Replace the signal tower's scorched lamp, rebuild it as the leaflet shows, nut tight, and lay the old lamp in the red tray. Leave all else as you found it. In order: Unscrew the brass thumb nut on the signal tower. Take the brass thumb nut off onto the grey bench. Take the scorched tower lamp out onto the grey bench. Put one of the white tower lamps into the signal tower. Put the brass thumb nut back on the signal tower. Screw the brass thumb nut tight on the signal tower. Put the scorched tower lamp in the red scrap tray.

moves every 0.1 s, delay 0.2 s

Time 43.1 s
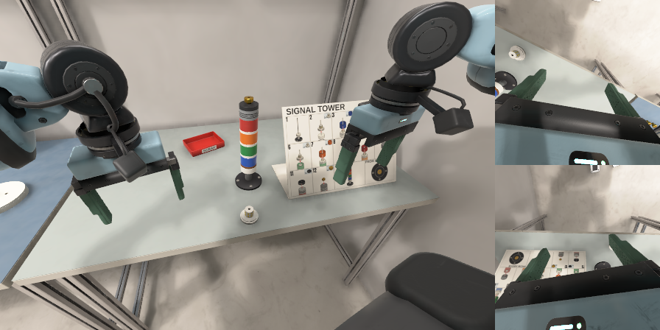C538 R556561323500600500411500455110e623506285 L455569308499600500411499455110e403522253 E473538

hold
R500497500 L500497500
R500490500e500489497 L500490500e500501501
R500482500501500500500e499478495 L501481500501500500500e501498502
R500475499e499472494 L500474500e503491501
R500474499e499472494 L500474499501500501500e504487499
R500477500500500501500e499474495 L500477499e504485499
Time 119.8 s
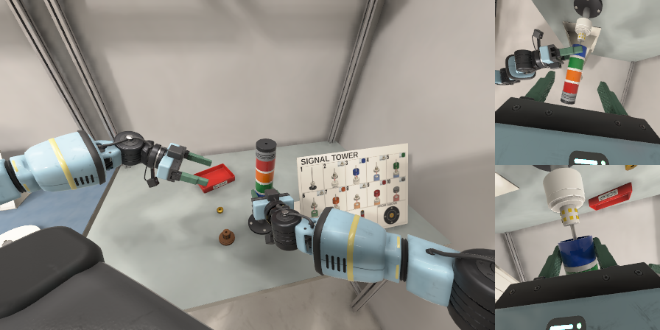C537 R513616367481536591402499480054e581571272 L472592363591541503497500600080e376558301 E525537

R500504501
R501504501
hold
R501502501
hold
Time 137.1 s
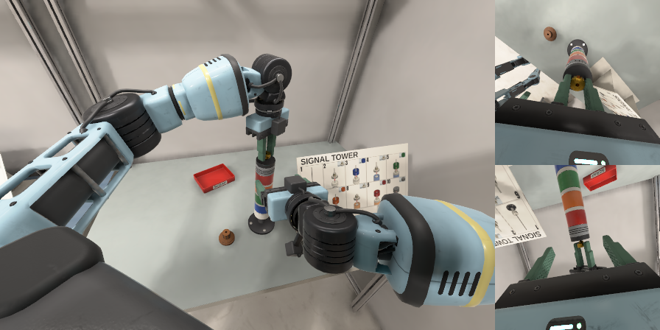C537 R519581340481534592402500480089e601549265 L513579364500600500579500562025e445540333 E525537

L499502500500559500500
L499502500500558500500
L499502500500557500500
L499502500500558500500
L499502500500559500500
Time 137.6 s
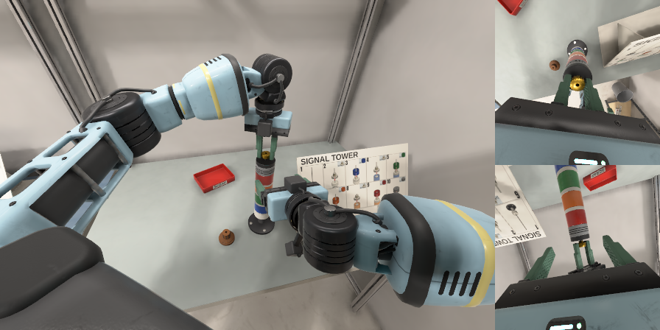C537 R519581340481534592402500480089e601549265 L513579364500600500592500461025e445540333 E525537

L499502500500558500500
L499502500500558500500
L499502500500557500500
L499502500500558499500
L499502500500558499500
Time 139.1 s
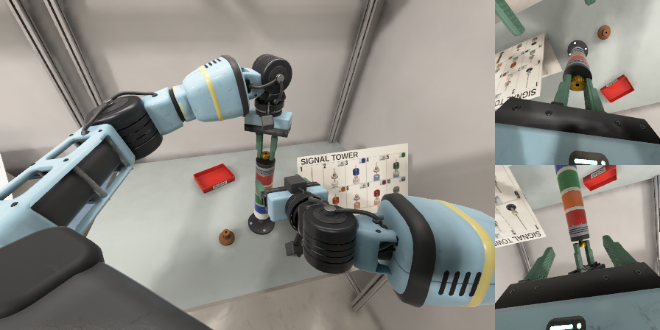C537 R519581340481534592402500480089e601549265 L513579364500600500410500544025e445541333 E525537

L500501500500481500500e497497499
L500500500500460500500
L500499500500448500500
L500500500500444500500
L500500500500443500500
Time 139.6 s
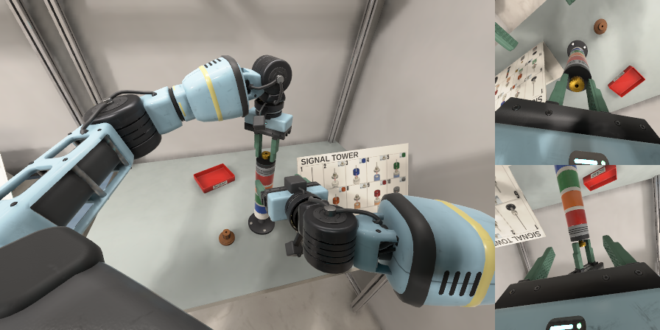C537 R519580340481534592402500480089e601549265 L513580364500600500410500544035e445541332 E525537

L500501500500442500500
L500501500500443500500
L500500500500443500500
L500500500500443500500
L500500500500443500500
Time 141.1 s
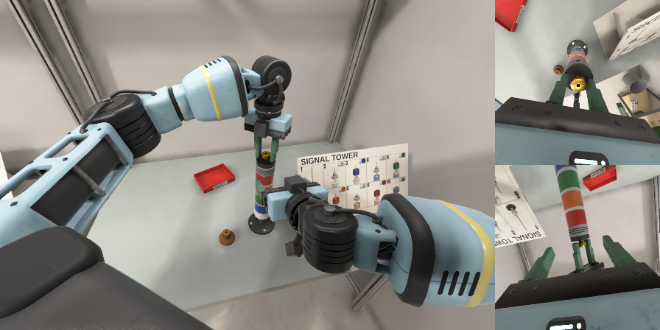C537 R519581340481534592402500480089e601549265 L513580364500600500592500460035e445541333 E525537

L500500500499443500500
L500500500500443500500
L500500500500443500500
L500500500499443500500e500496500
L500500500499450500500
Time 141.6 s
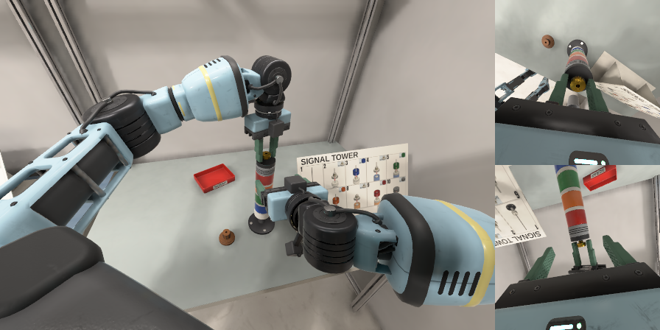C537 R519581340481534592402500480089e601549265 L513580364500600500580500560035e445541333 E525537

L500500500500460500465
L500500500500488500500
L500500500500517500500
L499500499500539500500
L499500499500551500500
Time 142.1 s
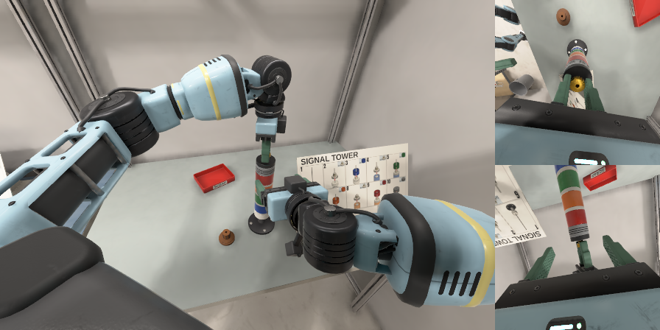C537 R519581340481534592402500480089e601549265 L513580364500600500518500598025e444539332 E525537

L499500499500556501500
L499500499500558500500
L499500499500558500500
L499500499501558500500
L499500499501559500500
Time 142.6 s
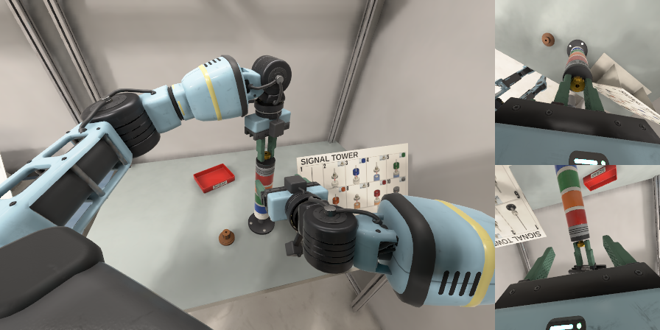C537 R519581340481534592402500480089e601549265 L513580364500600500588500547024e444540332 E525537

L499500499500558500500
L499500499500558500500
L499500499500558500500
L499500499500558500500
L499500499501558500500
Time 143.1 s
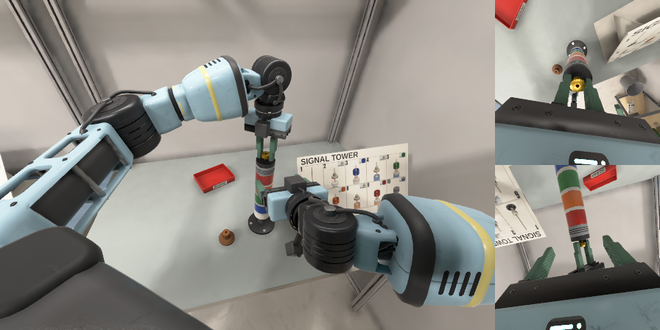C537 R519581340481534592402500480089e601549265 L513580364500600500584500446024e445541332 E525537

L499500499501557500500
L499500499500558500500
L499500500500558501500
L499500500501558500500
L499500500501558500500
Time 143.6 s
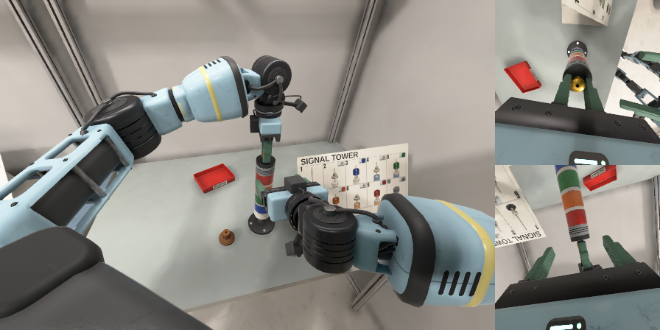C537 R519581340481534592402500480089e601549265 L513580364500600500494500400024e445541332 E525537

L499500500500558500500
L499500500500557500500
L499500500501557500500
L499500500501557500500
L499500500500557500500e499496500
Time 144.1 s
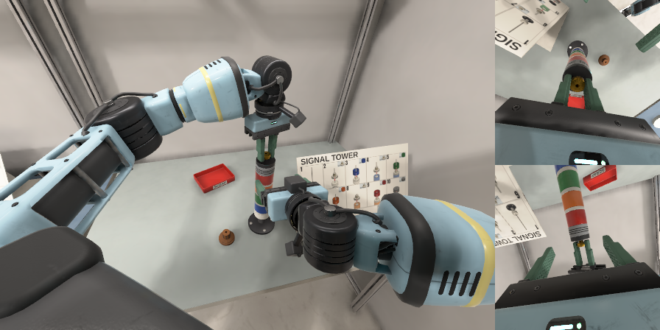C537 R519581340481534592402500480089e601549265 L513580364500600500409500458024e445542333 E525537

L499499500500557500500
L499499500500549500500
L499499500500535500500
L499499500500523500500
L499499500500514500500
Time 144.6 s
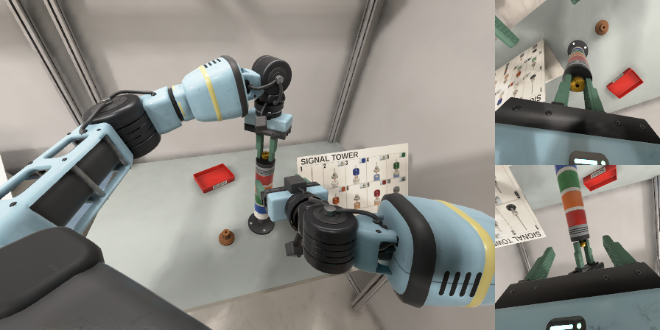C537 R519580340481534592402500480089e601549265 L513580364500600500416500555024e444541332 E525537

L499499500500507500500
L499499500500503500500
hold
hold
L499499500500485500511
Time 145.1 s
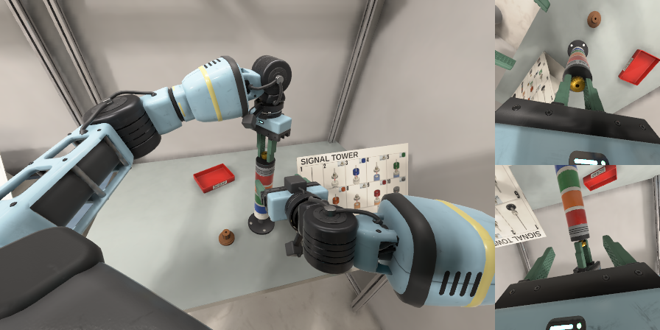C537 R519580340481534592402500480089e601549265 L513580364500600500433500574024e445541332 E525537

L499499500500469500500
L500499500500455500500
L500500500500447500500
L501500500500444500500
L500500500499443500500
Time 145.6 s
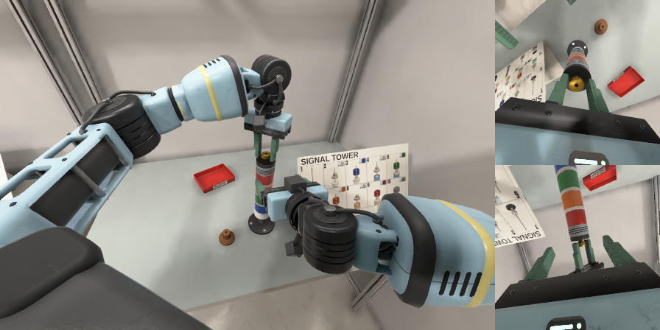C537 R519580340481534592402500480089e601549265 L513579364500600500409500542035e445541333 E525537

L500500500499442500500
L500500500500443500500
L500500499500444500500
L500500500500443500500
L500500500500443500500
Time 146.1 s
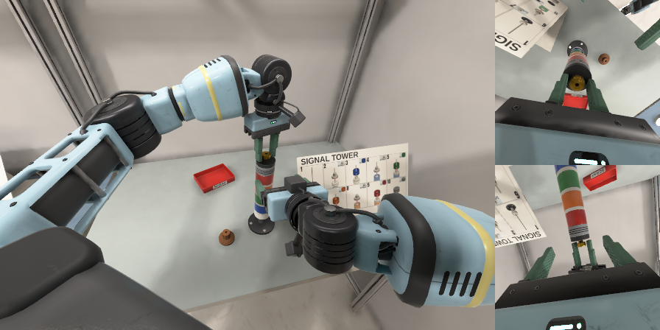C537 R519580340481534592402500480089e601549265 L513579364500600500419500442035e445541332 E525537

L500500500500442500500
L500500500499443500500e499497499
L500500500499443500500
L500500500500442500500
L500501500500443500500
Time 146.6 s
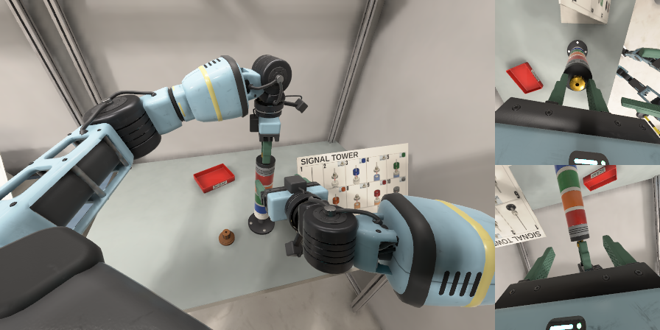C537 R519580340481534592402500480089e601549265 L513580364500600500511500401035e445541332 E525537

L500500500500443500500
L500499500500443500500
L500500500500443500500
L500500500499443500500
L500500500499442500500
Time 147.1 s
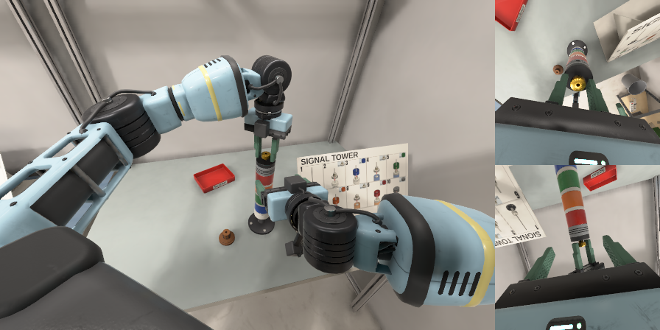C537 R519581340481534592402500480089e601549265 L513580364500600500592500462035e445540333 E525537

L500500500500443500500
L500500500500443500500
L500500500499443500500e500496500
L500500500499444500500
L500500500500451500500
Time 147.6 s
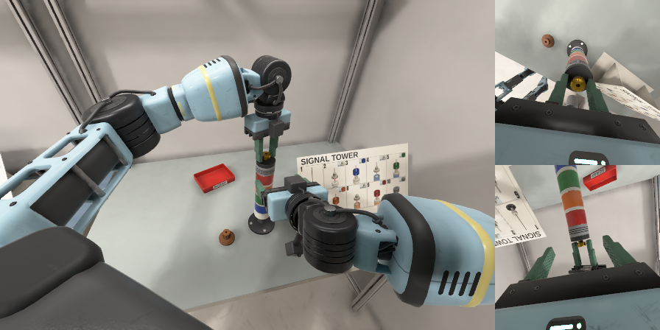C537 R519581340481534592402500480089e601549265 L513580364500600500578500562035e444541333 E525537

L500499500500462500465
L500499500500490500500
L500500500500519500500
L500500499500541500500
L500500499500552500500
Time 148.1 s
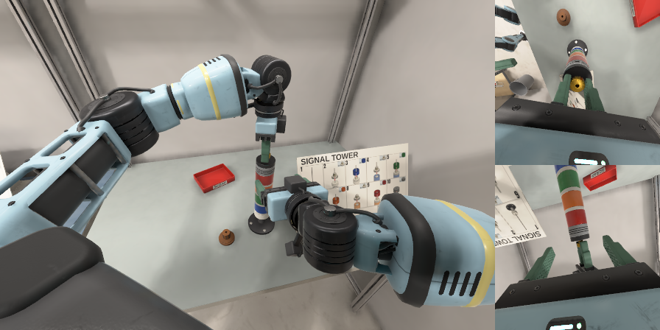C537 R519581340481534592402500480089e601549265 L513580364500600500519500598025e444539332 E525537

L500500499500557500500
L500500499501558500500
L500500499501558500500
L500500499501558500500
L499500499500558500500
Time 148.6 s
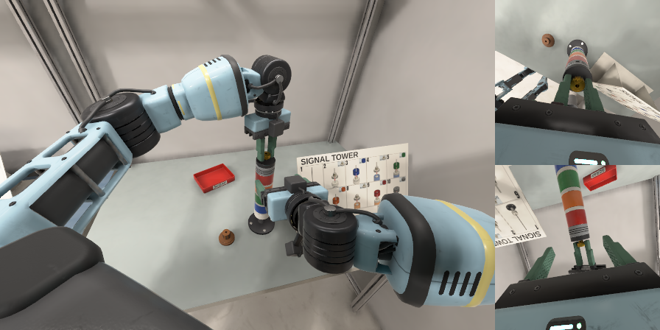C537 R519581340481534592402500480089e601549265 L513580364500600500589500545024e445540332 E525537

L499500499500557500500
L499500499500557500500
L499500499500558500500
L499500499500558500500
L498500499500558500500
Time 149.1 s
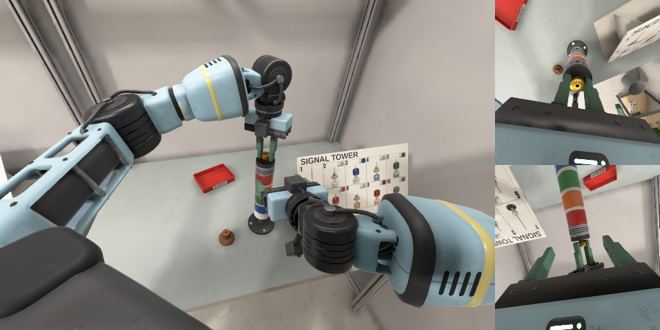C537 R519581340481534592402500480089e601549265 L513580364500600500583500444024e445541332 E525537

L498500499500558500500
L498500499500557500500
L498500499500557500500
L498500500500558500500
L498500500501558500500
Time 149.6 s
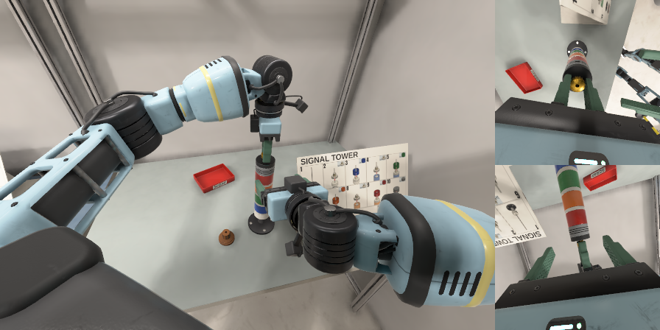C537 R519581340481534592402500480089e601549265 L513580364500600500491500400024e445541332 E525537

L498500500501558500500
L498500500500558500500
L499500500500557500500e498497499
L499500500501557500500
L499500500501557500500
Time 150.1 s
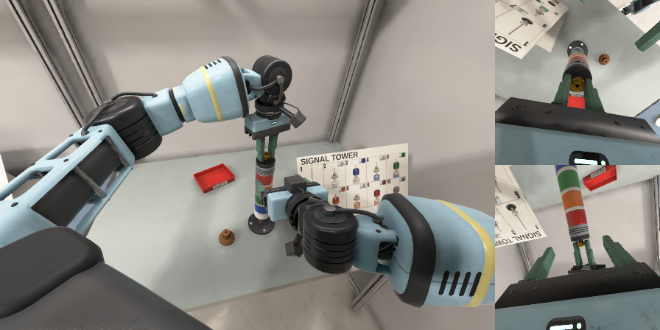C537 R519581340481534592402500480089e601549265 L513580364500600500408500460024e445542333 E525537

L499500500500557500500
L499500500500550500500
L499500500500540500511
L499500500500513500500
L500500500500484500500
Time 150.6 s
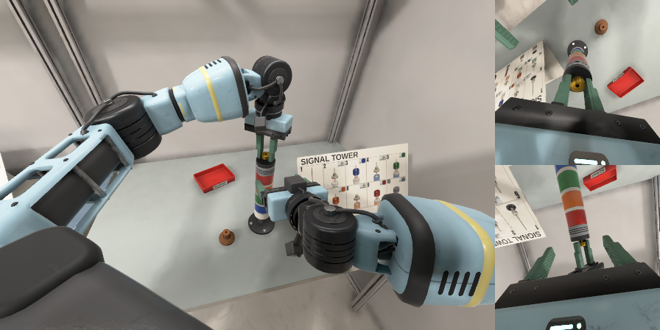C537 R519581340481534592402500480089e601549265 L513580364500600500418500557024e445541333 E525537

L501500500500461500500
L501500500500449500500
L500500500500444500500
L500500500500443500500
L500500500500442500500
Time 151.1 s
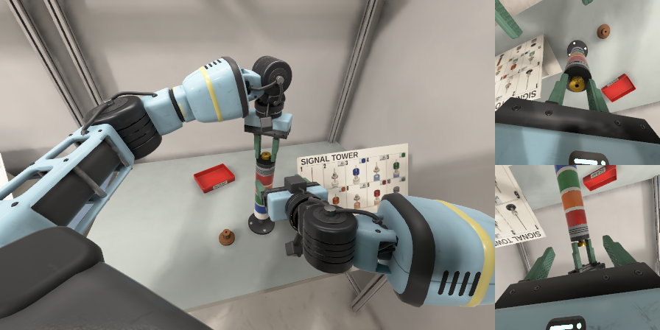C537 R519581340481534592402500480089e601549265 L513580364500600500404500527035e445541333 E525537

L500500500500443499500
L500500500500442499500
L500500500499443500500e499496500
L500499500499443500500
L500499500500443500500
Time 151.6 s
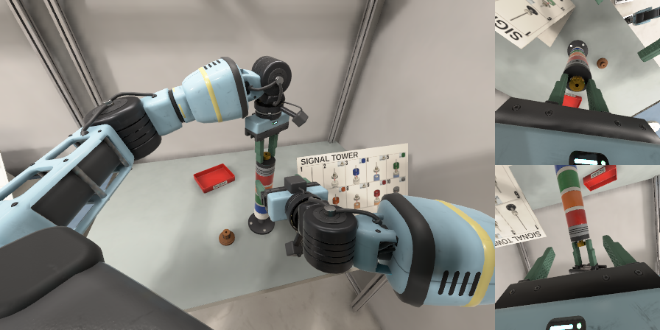C537 R519581340481534592402500480089e601549265 L513580364500600501430500429035e445542333 E525537

L500499500500443500500
L500500500500443500500
L500501500499443500500
L500500500499442500500
L500500500500442500500
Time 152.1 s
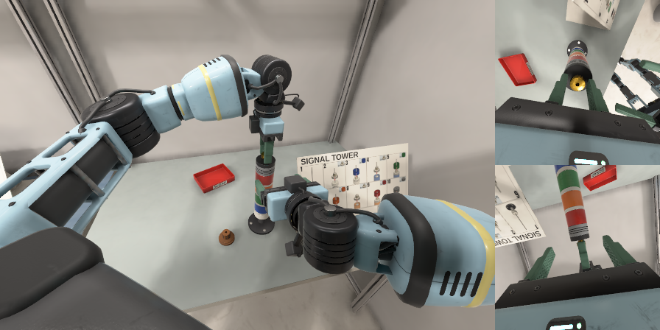C537 R519580340481534592402500480089e601549265 L513580364500600500528500404035e444540332 E525537

L500500500500443500500
L500500500500443500500
L500500500499443500500
L500500500499443500500
L500500500500443501500
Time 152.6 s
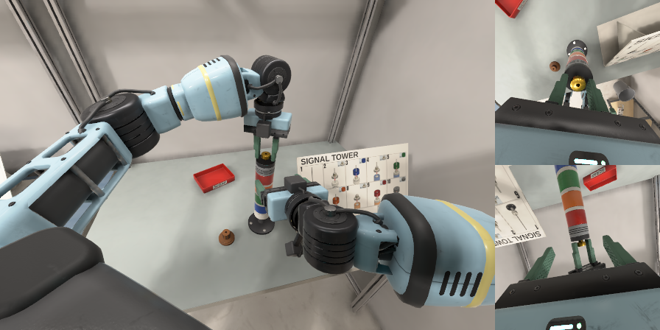C537 R519580340481534592402500480089e601549265 L513580364500600500597500478035e444540332 E525537

L500500500500443501500
L500500500500442500500
L500500500500443500500
L500500500499450500500
L500500500499458500500e499496499
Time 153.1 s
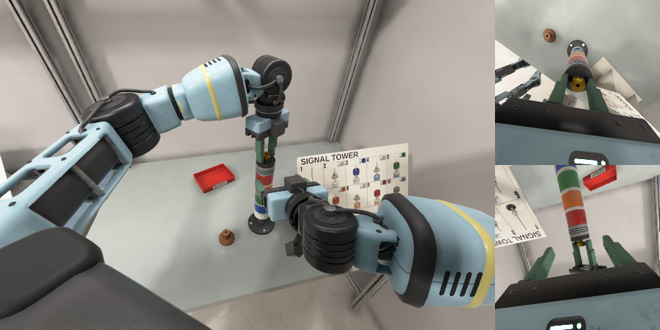C537 R519580340481534592402500480089e601549265 L513580364500600500566500575035e444540332 E525537

L500500500500474500500
L500500500500489500500
hold
L500500500
hold
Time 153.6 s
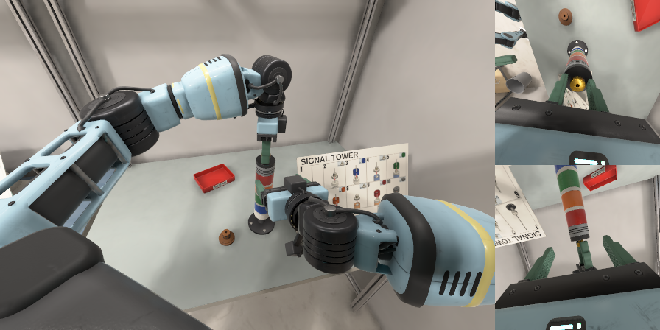C537 R519580340481534592402500480089e601549265 L513580364500600500510500599035e444539332 E525537

hold
L500500500501515500465
L500500500501531500500
L500500500500544500500
L500500499500553500500
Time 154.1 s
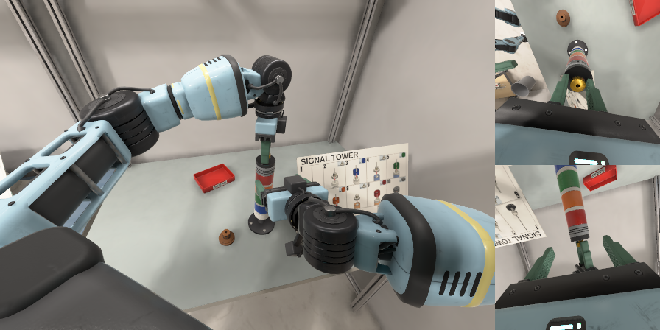C537 R519580340481534592402500480089e601549265 L513580364500600501525499597026e444539332 E525537

L500500499500556500500
L500500499500557500500
L500500499500558500500
L499500499500557500500
L499500499501557500500
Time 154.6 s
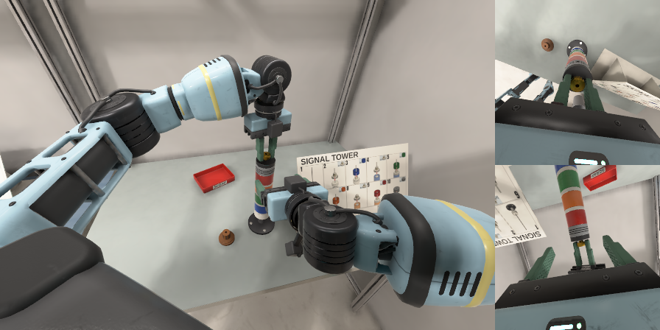C537 R519580340481534592402500480089e601549265 L513580364500600500594500533025e444540332 E525537

L499500499501558500500
L499500499500557500500
L499500499500557500500
L499500499500557500500
L499500499500557500500
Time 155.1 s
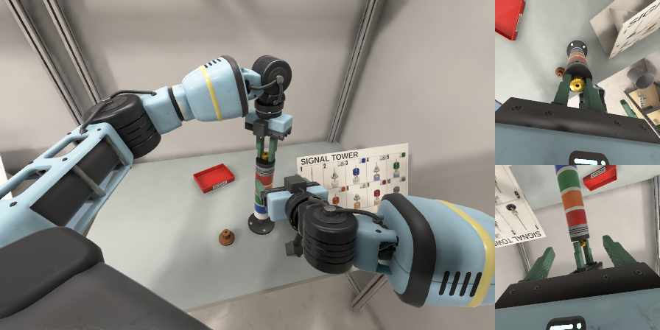C537 R519580340481534592402500480089e601549265 L513580364500600500575500434025e445541332 E525537

L498500499501558500500
L498500499501558500500
L498500500500557500500
L498500500500557500500
L498500500501557500500
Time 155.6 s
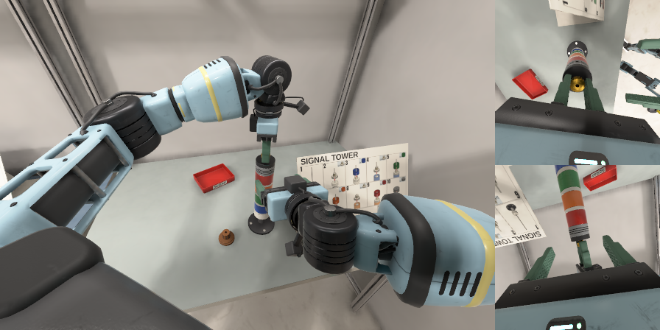C537 R519580340481534592402500480089e601549265 L513580364500600500478500403025e444541332 E525537

L498500500501557500500
L499500500501557500500
L499500500501557500500e499497500
L499500500501557500500
L499500500501557500500
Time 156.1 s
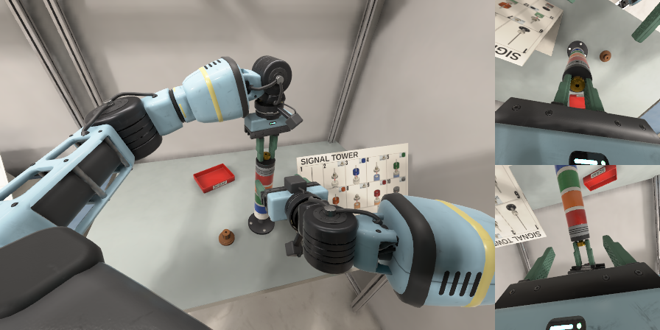C537 R519580340481534592402500480089e601549265 L513580364500600500404500472025e445542333 E525537

L499500500501556500500
L499500500500550500500
L499500500500538500510
L499500500500510500500
L500500500500481500500
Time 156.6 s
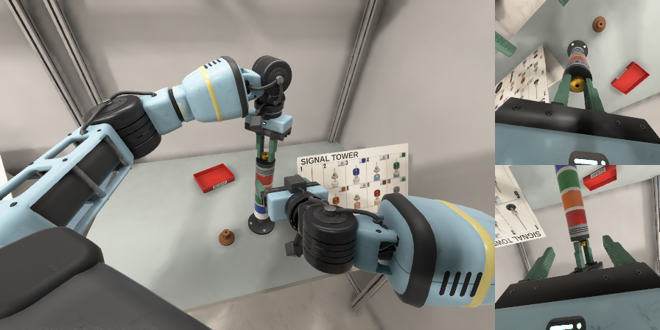C537 R519580340481534592402500480089e601549265 L513580364500600500423500564025e445541332 E525537

L500500500500459500500
L501500500500448500500
L500500500500443500500
L500500500499443500500
L500500500499443499500
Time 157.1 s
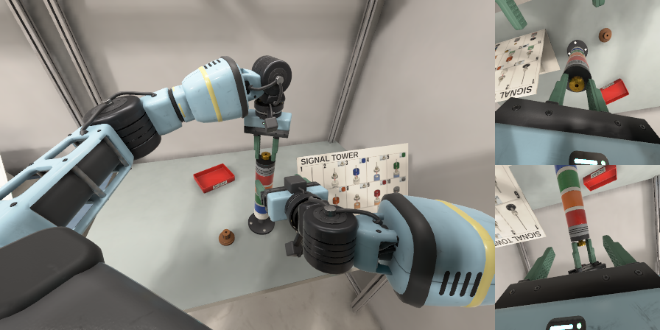C537 R519580340481534592402500480089e601549265 L513580364500600500401500514035e445541333 E525537

L500500500500443500500
L500500500500443500500e499496499
L500500500500442500500
L500500500500442500500
L500502500499443500500
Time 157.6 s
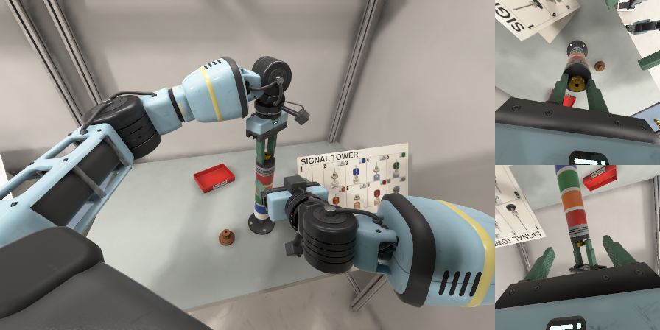C537 R519581340481534592402500480089e601549265 L513580364500600500439500421035e445541333 E525537

L500500500500443500500
L500499500500443500500
L500499500500443500500
L500500500500443500500
L500500500499443500500
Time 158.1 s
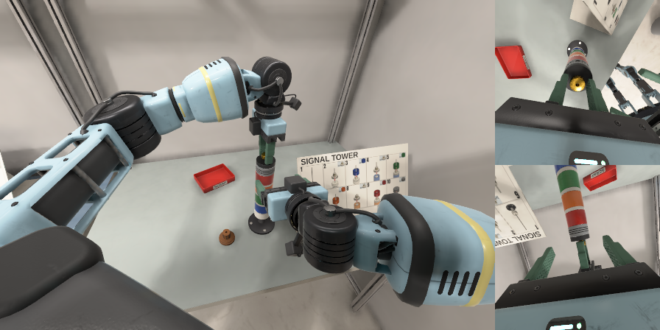C537 R519581340481534592402500480089e601549265 L513580364500600500540500408035e445541333 E525537

L500500500499443500500
L500500500500443500500
L500500500500443500500
L500500500500442500500
L500500500499443500500e500496500
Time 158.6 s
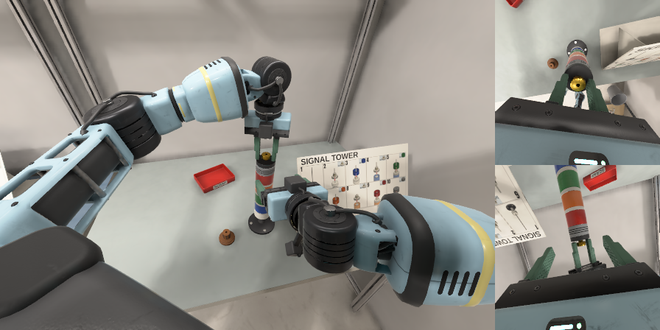C537 R519581340481534592402500480089e601549265 L513580364500600500600500490035e445541333 E525537

L500500500499443500500
L500500500500442500500
L500500500500444500500
L500500500499450500500
L500500500499461500465
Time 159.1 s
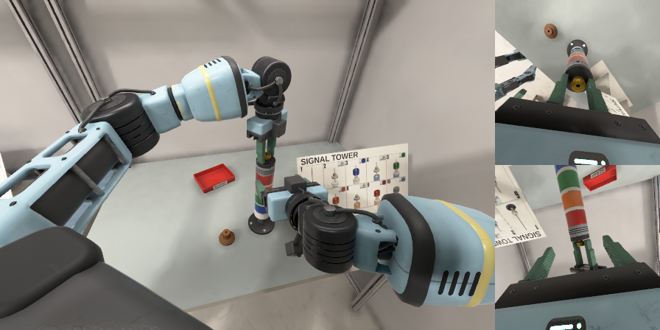C537 R519581340481534592402500480089e601549265 L513580364500600501556499583035e444540333 E525537

L500500500500488500500
L500500500500517500500
L500500499500539500500
L500500499500551500500
L500500499500556500500
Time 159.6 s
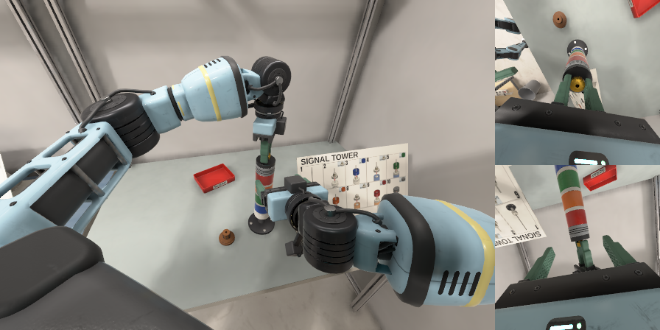C537 R519581340481534592402500480089e601549265 L513580364500600500536500593024e444540332 E525537

L500500499501558500500
L500500499501558500500
L499500499500557500500
L499500499500558500500
L499500499500558500500
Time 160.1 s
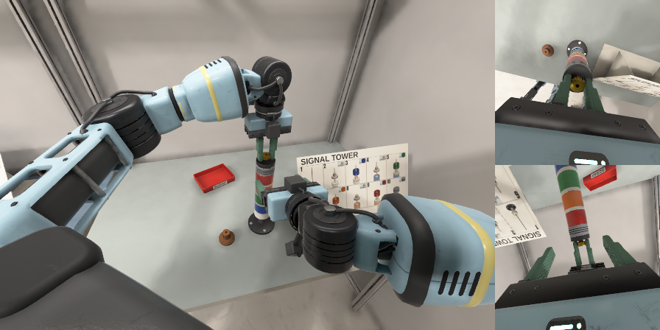C537 R519581340481534592402500480089e601549265 L513580364500600500599500517024e445541332 E525537

L499500499500558500500
L499500499500557500500
L499500499500557500500
L499500499501558500500
L498500499501558500500
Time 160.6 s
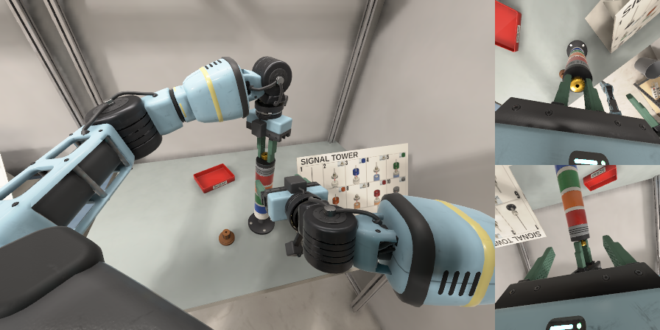C537 R519581340481534592402500480089e601549265 L513580364500600500563500422024e445541332 E525537

L498500499500558500500
L499500499500557500500
L499500500500557500500
L499500500500557500500
L499500500500557500500
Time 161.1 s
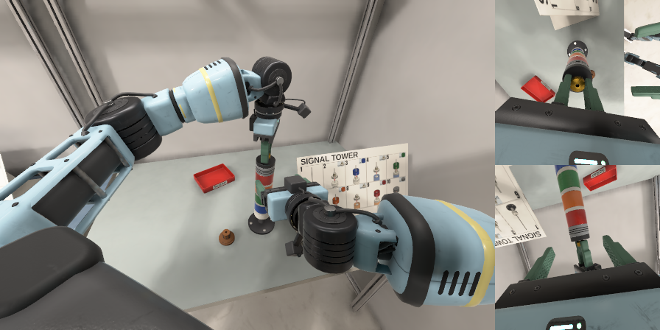C537 R519581340481534592402500480089e601549265 L513580364500600500462500407024e445542333 E525537

L499500500501558500500
L499500500501557500500
L499500500500557500500e498497500
L499500500500558500500
L499500500500557500500
